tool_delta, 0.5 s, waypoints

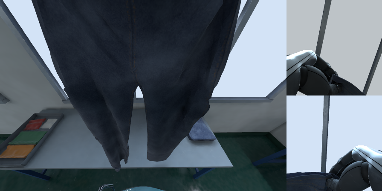R 166 -70 250, -65 72 24, 5 -27 96, 0, tips 15 43 122, 21 57 125, 4 56 124. L -170 -72 251, 85 51 17, 8 20 -98, 0, tips 15 -42 122, 20 -55 125, 4 -55 125. Base. Head 0 40. Camera 1013, 0 64 77, 100 0 0

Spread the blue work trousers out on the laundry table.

R498454497515508506500t503521490i499483492m501493497 L495545499486507494500t503477489i500517492m501507497 B500500500
